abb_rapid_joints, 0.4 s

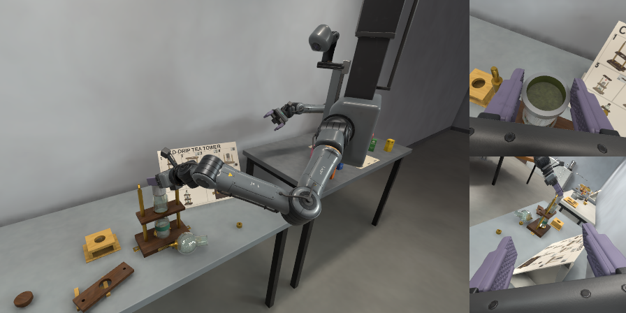R joints 53 70 -59 131 -16 25 -146, 398 -59 375, 8 99 -9, 76 0 65, 81. L joints -6 65 32 86 -53 2 -121, 557 630 294, 89 -14 -44, -16 -99 0, 57. Torso joints 323. Base. Camera -48 1167 757, 43 -80 -42, -87 -50 5
T_ROB_R: MoveAbsJ [53.4,69.5,-59.3,130.8,-16.5,25.0,-146.2], vmax, fine, tool0;
T_ROB_R: g_MoveTo 81.0;
T_ROB_L: MoveAbsJ [-6.1,65.1,31.6,85.8,-53.2,1.8,-120.6], vmax, fine, tool0;
T_ROB_L: g_MoveTo 56.8;
Set_torso [322.9];
Set_base [0.0,0.0,0.0];

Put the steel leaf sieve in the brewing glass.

T_ROB_L: MoveAbsJ [-6.2,64.2,30.5,85.8,-51.9,1.2,-121.2], vmax, fine, tool0;
T_ROB_L: g_MoveTo 46.8;
Set_base [-0.1,0.0,0.0];
